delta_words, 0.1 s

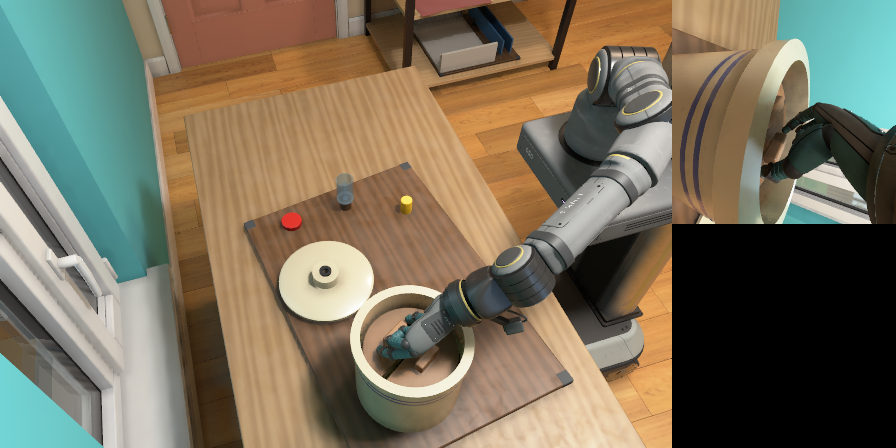R 54 794 415, -48 76 44, -69 -1 -73, 37, tips 12 6 105, 12 73 105, 5 37 58. Base. Camera 1742, -4 78 62, 100 5 0

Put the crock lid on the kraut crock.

R right 2 up 11 near 1 open 1t501500500m500500503
